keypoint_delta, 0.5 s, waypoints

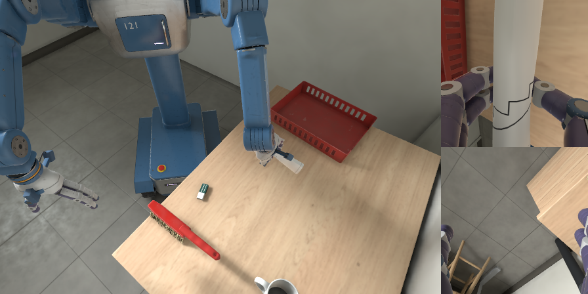R -417 601 275, 0 100 -2, 99 0 13, 126, tips 0 -75 146, 12 74 147, -12 74 147. L 166 695 503, 32 85 42, -52 53 -67, 14, tips 0 16 145, 12 -15 147, -12 -15 147. Camera 799, -1 80 61, 100 2 0

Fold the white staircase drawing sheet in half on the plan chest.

R500500500 L482540476511491517513479519t500500500i500500500m500500500
